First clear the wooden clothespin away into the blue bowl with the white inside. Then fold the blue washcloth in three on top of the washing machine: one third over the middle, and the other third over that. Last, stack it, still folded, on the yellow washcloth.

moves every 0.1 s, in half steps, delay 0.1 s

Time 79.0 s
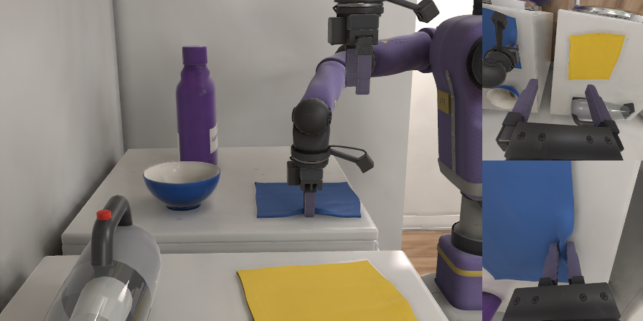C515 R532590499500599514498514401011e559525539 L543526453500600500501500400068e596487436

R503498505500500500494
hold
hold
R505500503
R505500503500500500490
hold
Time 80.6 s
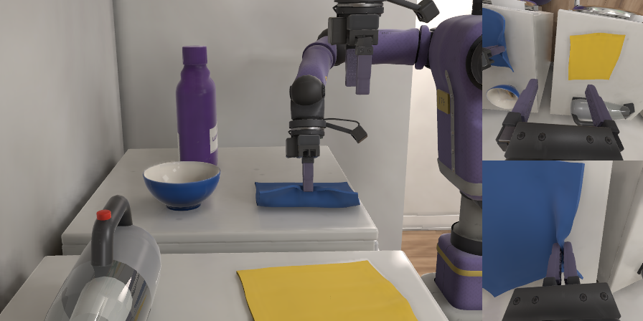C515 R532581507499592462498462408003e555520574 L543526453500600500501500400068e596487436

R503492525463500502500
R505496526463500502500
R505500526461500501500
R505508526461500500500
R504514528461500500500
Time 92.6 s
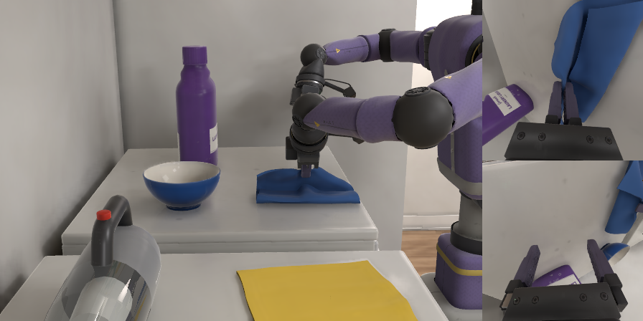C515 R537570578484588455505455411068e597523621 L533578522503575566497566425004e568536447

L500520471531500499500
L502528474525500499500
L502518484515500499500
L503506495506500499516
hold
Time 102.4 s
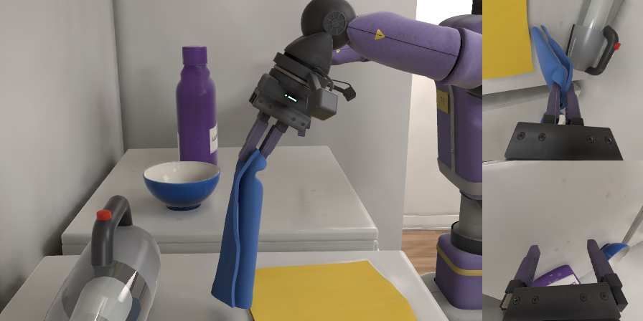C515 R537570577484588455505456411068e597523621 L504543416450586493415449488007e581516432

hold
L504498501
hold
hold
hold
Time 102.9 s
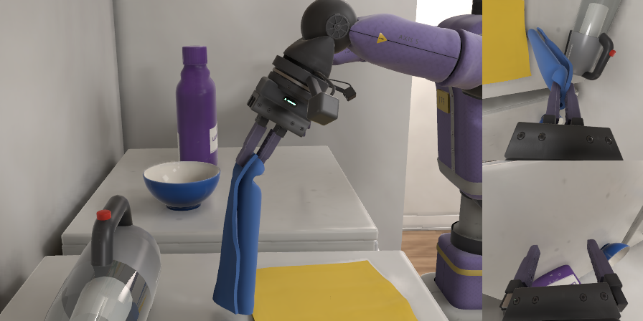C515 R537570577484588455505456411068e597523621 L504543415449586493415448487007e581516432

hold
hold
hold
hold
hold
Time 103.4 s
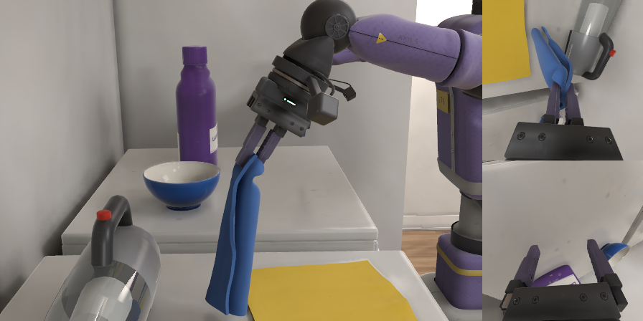C515 R537570577484588455505456411068e597523621 L503543415449586493415448487007e581516432

hold
hold
hold
hold
hold
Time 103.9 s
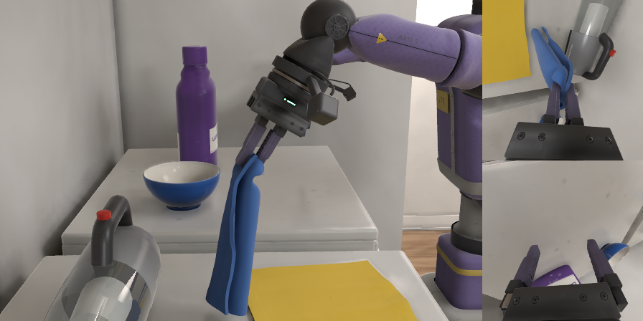C515 R537570577484588455505456411068e597523621 L503543415449586493415448487007e581516432

hold
hold
hold
hold
hold
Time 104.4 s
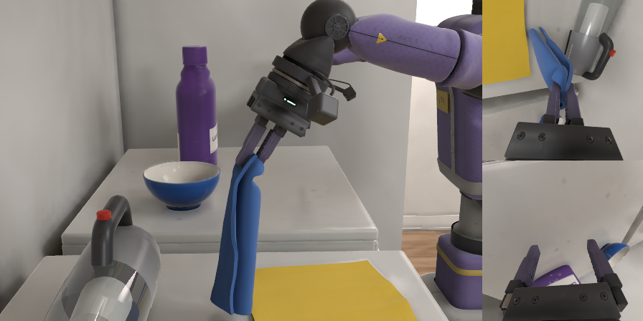C515 R537570577484588455505456411068e597523621 L503543415449586493415448487007e581516432

hold
hold
hold
hold
hold
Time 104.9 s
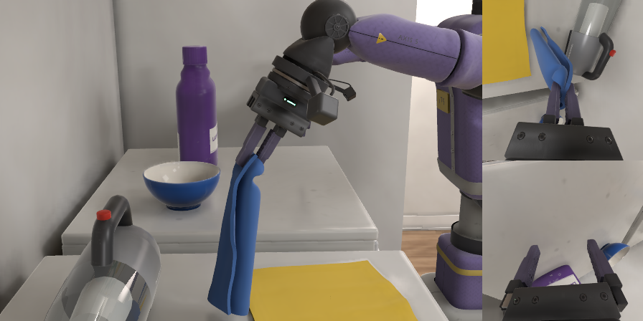C515 R537570577484588455505456411068e597523621 L503543415449586493415448487007e581516432

hold
hold
hold
hold
hold
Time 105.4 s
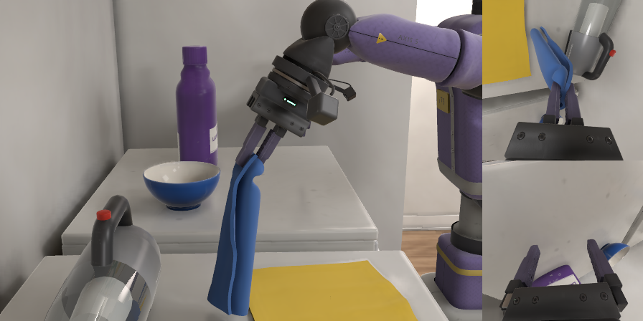C515 R537570577484588455505456411068e597523621 L503543415449586493415448487007e581516432

hold
L521508517500500498500
L542518532499502496500
L557522527500502492500
L567526519503502488500
L571528512502504484500
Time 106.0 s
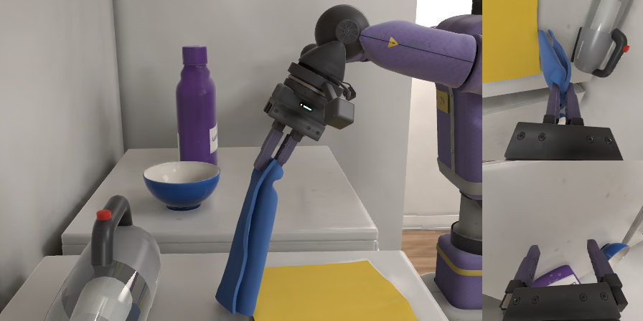C515 R537570577484588455505456411068e597523621 L511546419452587492413451489007e589518428

L572530506502504480500
L569536505503502478500
L565542504503502476500
L559550503503502476500
L553556502503502478500
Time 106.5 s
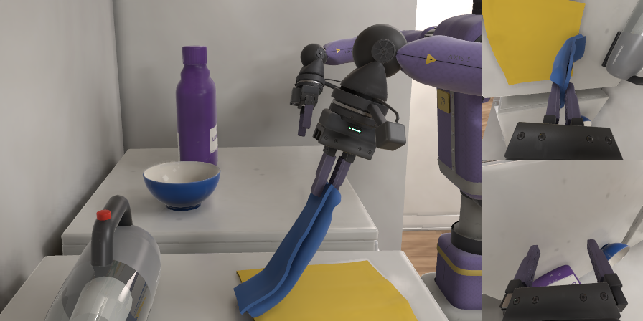C515 R537570577484588455505456411068e596523621 L529556421467594495406467490007e600520424

L545560500502502480500
L539562500502502480500
L531562501502502482500
L522560501501502486500
L516554502503502488500
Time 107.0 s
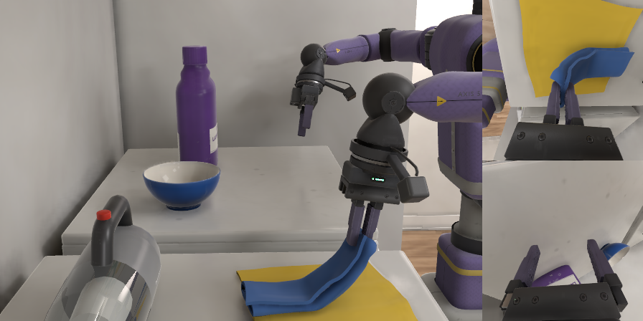C515 R537570577484588455505456411068e596523621 L540573421485599498402484492007e603522423

L512550501502500490500
L508544500499500494500
L504534499499500496500
L502518500
L504504501500500498500
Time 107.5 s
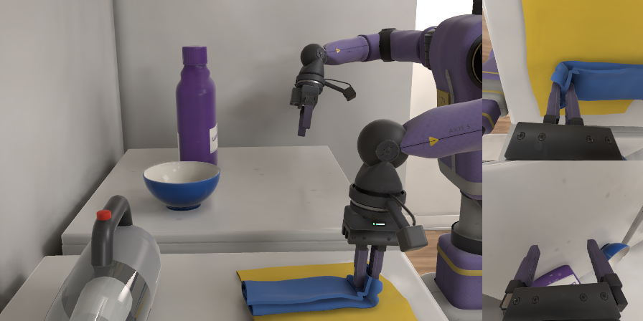C515 R537570577484588455505456411068e596523621 L542586421492600499401492492007e600525424

hold
L502502500
L504502501500502498513
L508500502
L512500503500500500524
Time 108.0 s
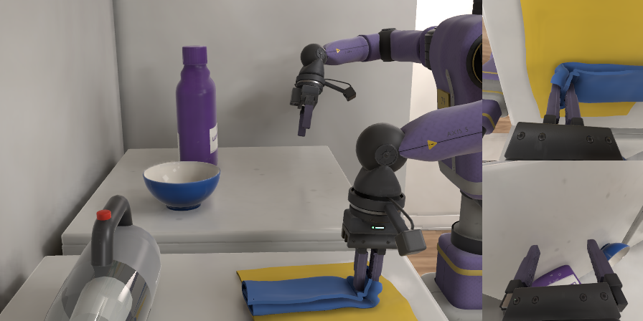C515 R537570577484588455505456411068e596523621 L542587421493600499400493493015e600525424

L514498503
L514496501500500500512
L516496502
L514494503
L510482502500500502500
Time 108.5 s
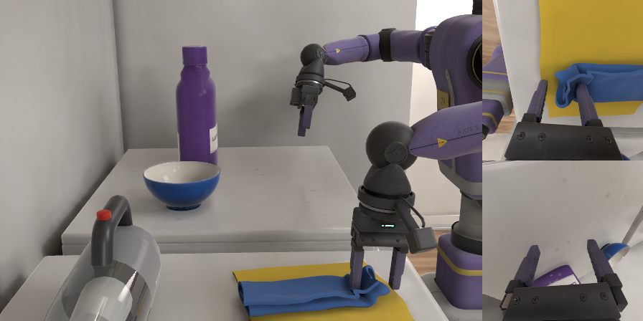C515 R537570577484588455505456411068e596523621 L545586422493600499401493493042e603524423

L506464501499500506500
L506446501497500514500
L510436502497500522526
L514438503496500526500
L514444503496500526500
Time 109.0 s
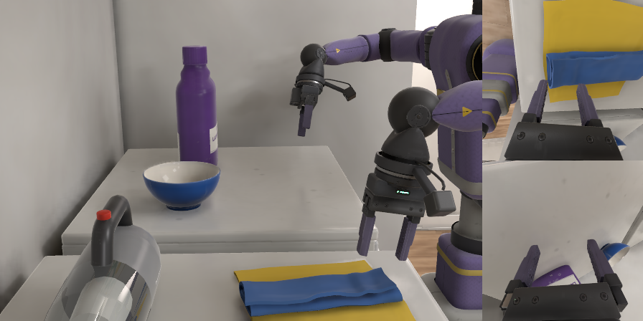C515 R537570577484588455505456411068e596523621 L547574422480598497402480493043e611521422

L514454503499500524500
L514464503499500522500
L508480502
L504494501499500504500
hold
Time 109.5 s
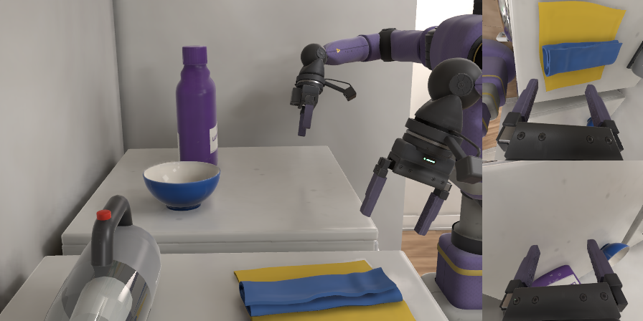C515 R537570577484588455505456411068e596523621 L550565422463593494407463494068e624519423

hold
hold
hold
hold
hold
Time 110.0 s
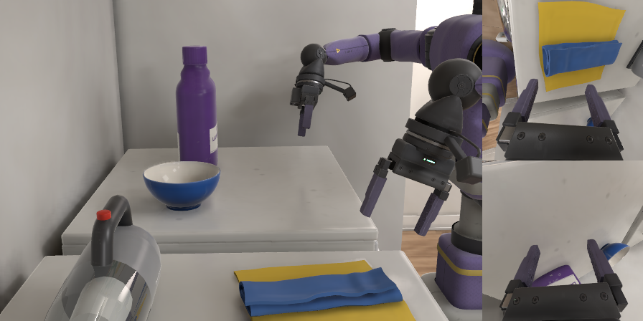C515 R537570577484588455505456411068e596523621 L550565422463593494407463494068e624519423

hold
hold
hold
hold
hold
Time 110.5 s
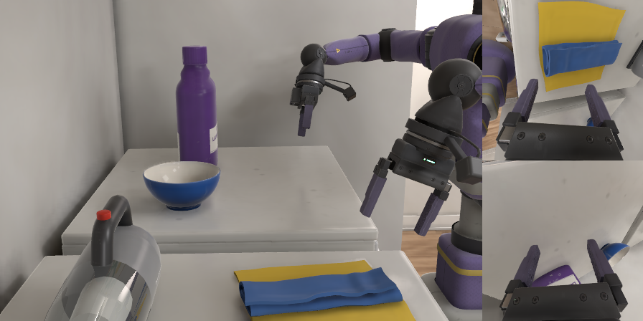C515 R537570577484588455505456411068e596523621 L550565422463593494407463494068e624519423

done
